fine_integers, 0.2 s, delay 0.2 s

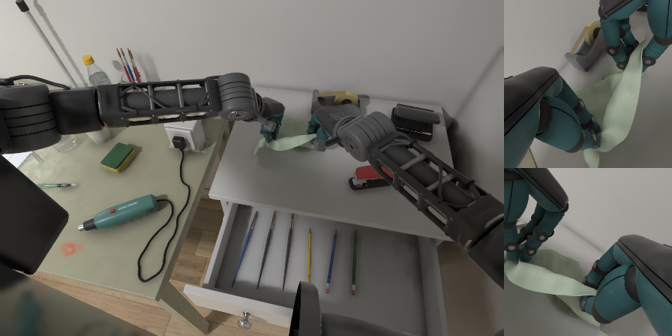R 595 -167 945, 15 26 -96, 93 30 23, 0, tips 15 45 122, 21 55 125, 4 54 124, -12 51 122. L 589 -58 945, 0 0 -100, -92 39 0, 0, tips 15 -37 126, 21 -50 126, 4 -51 126, -13 -47 122. Base. Camera 70 -158 1523, 57 17 -80, 22 -97 -5
59458,-16651,94481,-17774,-25154,-4641,0,1505,4493,12162,2113,5521,12483,390,5386,12433,-1242,5066,12172,58911,-5821,94547,-17306,26197,65,0,1485,-3706,12583,2146,-5027,12555,392,-5088,12612,-1268,-4736,12195,0,0,0

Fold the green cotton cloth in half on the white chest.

54828,-17386,90778,-18059,-25763,-6323,0,1606,5049,11960,2011,4861,12272,428,5333,12325,-1243,5062,12174,54055,-6521,90807,-17528,26045,71,0,1695,-5727,11876,2025,-4104,12175,409,-4604,12350,-1268,-4732,12197,-16,-2,0
